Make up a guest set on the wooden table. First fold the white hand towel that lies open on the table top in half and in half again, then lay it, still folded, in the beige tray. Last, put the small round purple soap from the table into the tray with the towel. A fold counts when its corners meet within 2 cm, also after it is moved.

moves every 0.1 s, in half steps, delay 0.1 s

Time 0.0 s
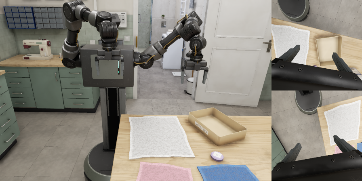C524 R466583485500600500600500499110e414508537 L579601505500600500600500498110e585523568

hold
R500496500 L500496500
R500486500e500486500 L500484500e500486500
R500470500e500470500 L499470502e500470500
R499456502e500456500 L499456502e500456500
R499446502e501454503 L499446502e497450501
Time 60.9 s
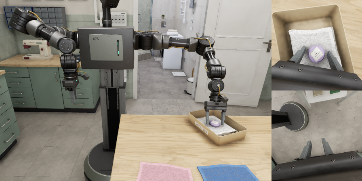C524 R414622488500600500506500400035e362520496 L610654481497591458400500507072e609559563

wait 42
L500490500
L500470500
L496444502
L492420505
L481410512
L471410522
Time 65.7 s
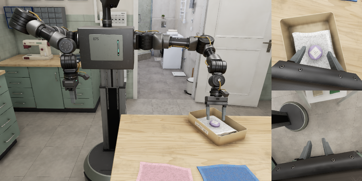C524 R414622488500600500506500400035e362520496 L610644481497591458400500507072e610557568

L461416530
L457422533
L459434529
L468450523
L480470514
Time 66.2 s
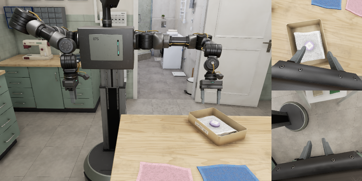C524 R414622488500600500506500400035e362520496 L600622488498590457400501507072e611555578

L491486507
L497498501
hold
hold
hold
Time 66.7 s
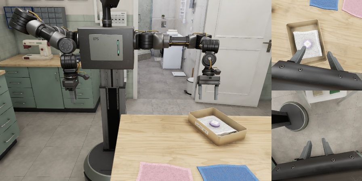C524 R414622488500600500506500400035e362520496 L598619490497591458400500507072e611555578

hold
hold
hold
hold
hold
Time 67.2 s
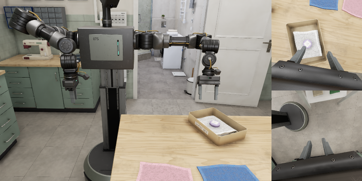C524 R414622488500600500506500400035e362520496 L598619490497591458400500507072e611555578

hold
hold
hold
hold
hold
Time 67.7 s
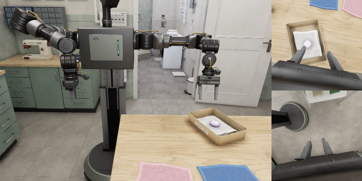C524 R414622488500600500506500400035e362520496 L598619490497591458400500507072e611555578

done
